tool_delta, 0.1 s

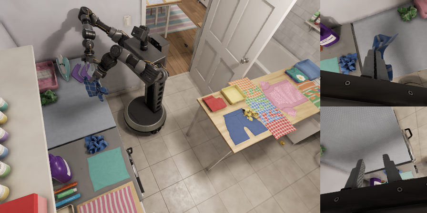R -501 1168 1138, -3 87 -50, 99 8 9, 38. L -377 953 827, -65 72 -22, 1 30 95, 2. Base. Camera 2238, 8 83 56, 100 -9 0

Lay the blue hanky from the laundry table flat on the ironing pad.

R499501501500500500500 L498498499500500500501 B500500480
